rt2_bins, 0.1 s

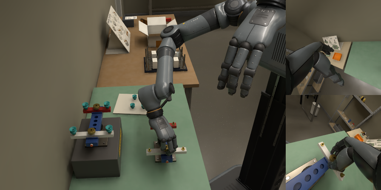R 554 -63 109, 0 0 -100, 6 100 0, 31, tips 17 23 123, 26 71 125, 6 70 125, -13 40 66. L 573 217 589, 0 1 -100, -95 -31 0, 96, tips 17 13 122, 29 -106 123, 6 -107 125, -18 -107 121. Base. Camera 982 519 875, -40 -71 -58, -85 52 -4

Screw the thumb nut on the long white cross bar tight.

0 128 128 128 128 128 167 173 128 128 128 128 128 128 128 128 128 128 128 128 128 128 128 128 128 128 0 128 128 128 128 128 128 128 128 128 128 128 128 128 128 128
